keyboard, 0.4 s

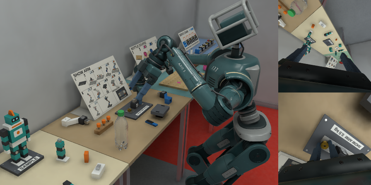R 3 827 1660, -1 100 -2, 29 -1 -96, 25. L -13 456 1010, -55 82 -14, 24 0 -97, 110. Base. Camera 861, 0 42 91, 100 0 0

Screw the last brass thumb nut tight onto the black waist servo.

R> a1 e28 x24
